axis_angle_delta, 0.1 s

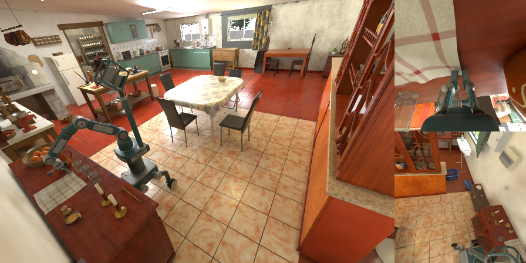R 525 -87 19, -26 0 -97, -13 -99 4, 7. Base. Camera 614 1484 1000, -64 -53 -56, -58 81 -10

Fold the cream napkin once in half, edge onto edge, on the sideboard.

position: 0.0 -0.1 0.0; rotation: 0.08 -0.99 0.14 0.1; gripper: 0.8
